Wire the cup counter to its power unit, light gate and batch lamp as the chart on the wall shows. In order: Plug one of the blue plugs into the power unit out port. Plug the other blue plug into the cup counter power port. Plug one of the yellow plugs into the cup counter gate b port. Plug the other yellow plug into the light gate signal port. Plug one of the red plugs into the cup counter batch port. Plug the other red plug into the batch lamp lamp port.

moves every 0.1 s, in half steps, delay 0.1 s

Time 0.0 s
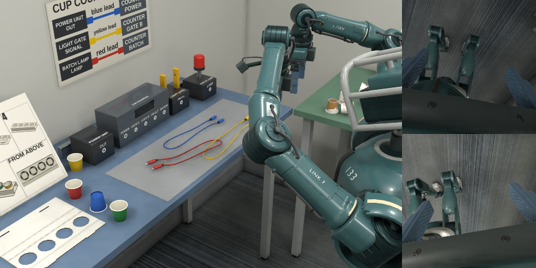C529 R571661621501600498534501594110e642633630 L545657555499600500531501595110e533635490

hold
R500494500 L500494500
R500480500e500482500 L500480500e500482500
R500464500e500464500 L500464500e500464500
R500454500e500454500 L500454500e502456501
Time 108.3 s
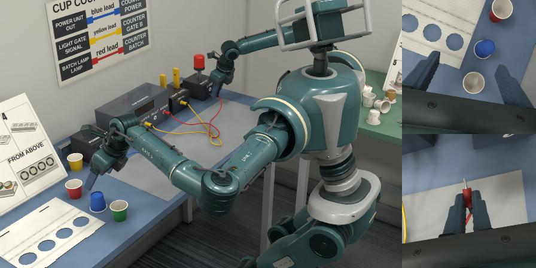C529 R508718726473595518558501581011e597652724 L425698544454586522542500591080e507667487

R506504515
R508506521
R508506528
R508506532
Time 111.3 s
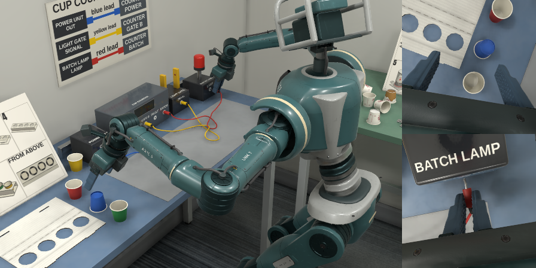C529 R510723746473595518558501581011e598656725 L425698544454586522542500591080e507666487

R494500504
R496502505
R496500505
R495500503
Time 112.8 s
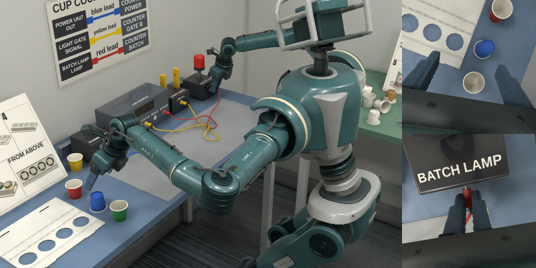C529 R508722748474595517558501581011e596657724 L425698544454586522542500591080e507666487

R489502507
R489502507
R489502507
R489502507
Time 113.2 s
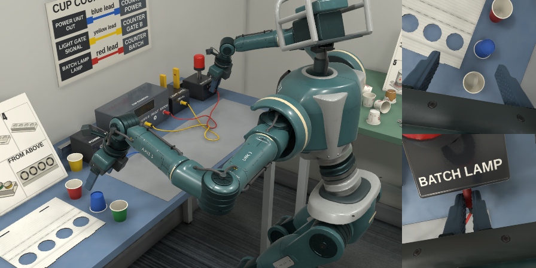C529 R507723748474595517558501581011e595657724 L425698544454586522542500591080e507666487

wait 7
R492500504
R494500504
R495500503
R497500501
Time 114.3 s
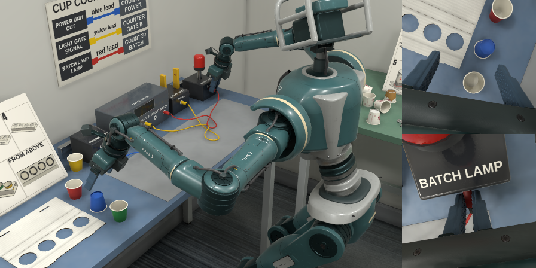C529 R507723748474595517558501581011e594657724 L425698544454586522542500591080e507666487

hold
R498502499
hold
R498500499
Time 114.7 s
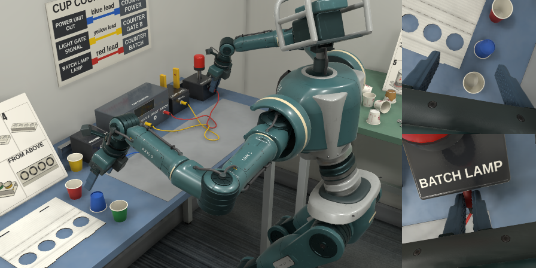C529 R507723748474595517558501581011e595657724 L425698544454586522542500591080e507666487

hold
hold
R498500499500500500517
hold
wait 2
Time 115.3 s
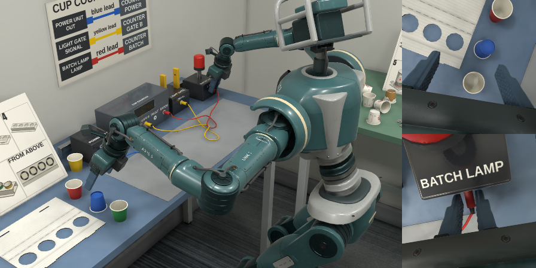C529 R506722748474595518558501581023e594657724 L425698544454586522542500591080e507666487

hold
hold
R504494499
R507484498
R508472496e511482499
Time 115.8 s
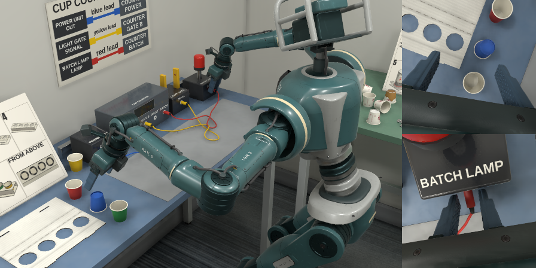C529 R507722748474595518558501581028e595657724 L425698544454586522542500591080e507666487

R508464494
R511458491
R514456488500500500540
R516460484498500499540
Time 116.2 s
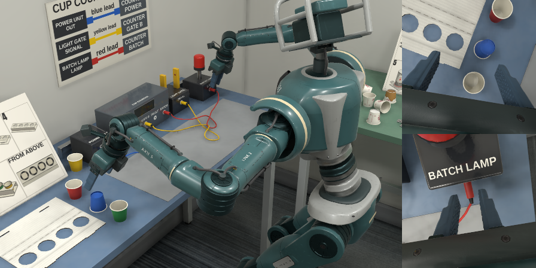C529 R508716747473595518558501581028e598653724 L425698544454586522542500591080e507667487

R515462480499498497540
R515464473499498497540
R514466469498498499540
R515470461498498499540e516480497
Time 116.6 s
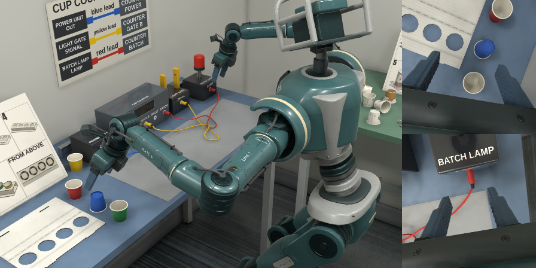C529 R512706742474595517558501582056e602650724 L425698544454586522542500591080e507667487

R516472452499500497540
R515472448499500497536
R513476447499498497500
R512478443
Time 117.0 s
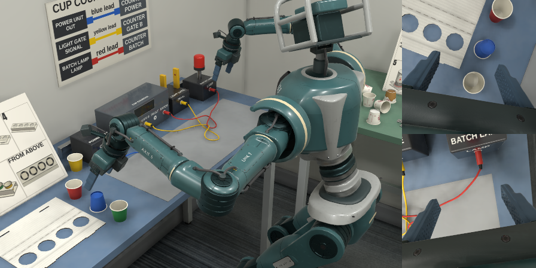C529 R515700734475595516557501582088e605646723 L425698544454586522542500591080e507667487

R514480439
R512486445498498499500
R511492455
R506496468
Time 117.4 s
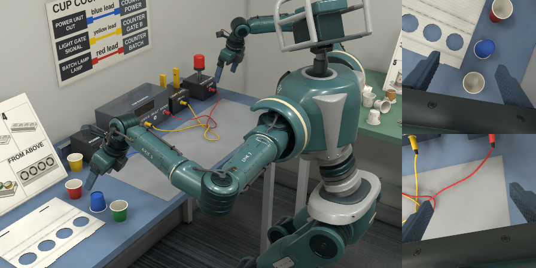C529 R518695720475596515556501583110e607644723 L425698544454586522542500591080e507667487

R502498480
R499500489
hold
hold
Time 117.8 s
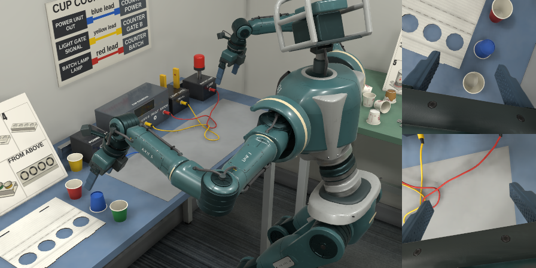C529 R519695715475596515556502583110e607643723 L425698544454586522542500591080e507667487

R500500500501500498500
hold
hold
hold
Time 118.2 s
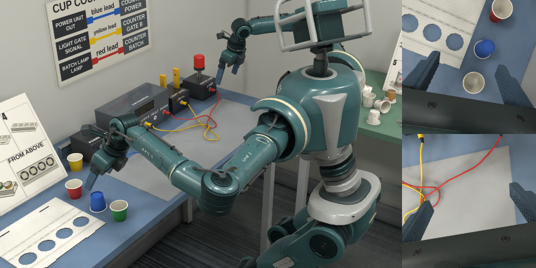C529 R519695715476596515556501583110e606643723 L425698544454586522542500591080e507667487

hold
hold
hold
hold
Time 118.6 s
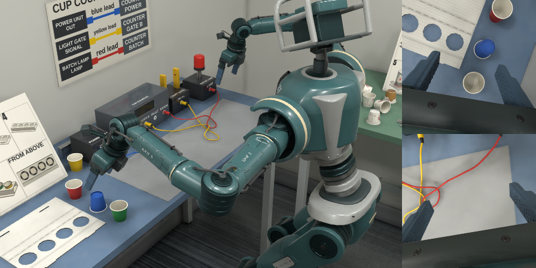C529 R519695715476596515556501583110e606643723 L425698544454586522542500591080e507667487

hold
hold
hold
hold
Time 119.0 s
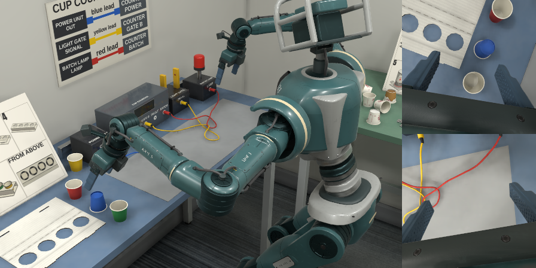C529 R519695715476596515556501583110e606643723 L425698544454586522542500591080e507667487

done
